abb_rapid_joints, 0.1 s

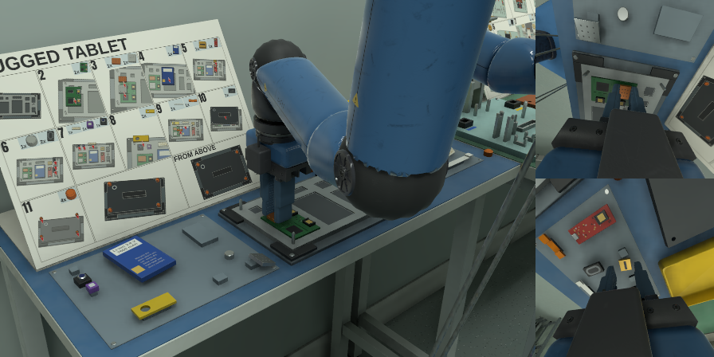R joints 8 9 88 0 -96 -80, 487 -271 35, 0 0 -100, 95 -31 0, 34. L joints -22 3 94 0 -97 111, 427 76 33, 0 0 -100, 100 -1 0, 19. Torso joints 751. Base. Camera -173 591 487, 69 -57 -45, -64 -77 0
T_ROB_R: MoveAbsJ [7.7,8.6,87.5,-0.1,-96.2,-80.0], vmax, fine, tool0;
T_ROB_R: g_MoveTo 34.2;
T_ROB_L: MoveAbsJ [-21.9,2.8,94.3,0.0,-97.0,111.4], vmax, fine, tool0;
T_ROB_L: g_MoveTo 18.7;
Set_torso [750.7];
Set_base [0.0,0.0,0.0];

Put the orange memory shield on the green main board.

T_ROB_R: MoveAbsJ [7.7,8.6,87.4,-0.1,-96.2,-80.0], vmax, fine, tool0;
T_ROB_L: MoveAbsJ [-22.0,2.8,93.4,0.1,-96.2,111.5], vmax, fine, tool0;
T_ROB_L: g_MoveTo 0.0;
